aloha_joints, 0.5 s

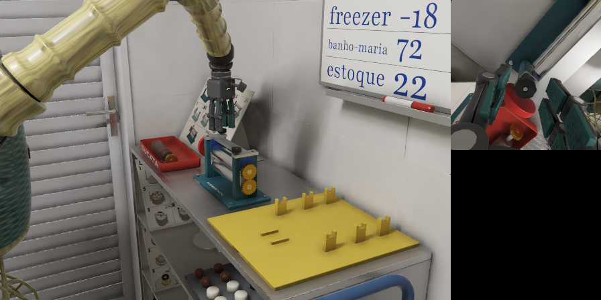R joints 127 8 45 86 135 62 122, 796 54 188, 0 0 -100, -94 -33 0, 49. Torso joints 695. Base. Camera 88 -1170 546, 48 82 -30, 86 -51 -2
[2.213, 0.135, 0.777, 1.499, 2.364, 1.086, 2.123, 0.44, 0.695, 0.000, 0.000, 0.000]

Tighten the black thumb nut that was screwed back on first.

[2.354, 0.162, 0.805, 1.638, 2.414, 1.104, 2.183, 0.98, 0.695, 0.000, 0.000, 0.000]
